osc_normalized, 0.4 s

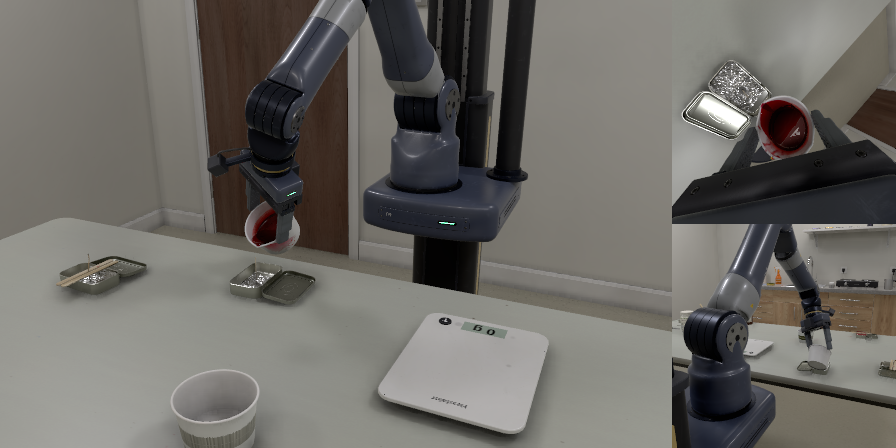R 459 -144 103, -33 -31 -89, -35 -83 43, 77. Camera 1274 379 453, -84 -41 -35, -43 90 -1

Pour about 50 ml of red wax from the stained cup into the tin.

[0.021, 0.004, 0.013, -0.005, 0.127, 0.001, -0.33]
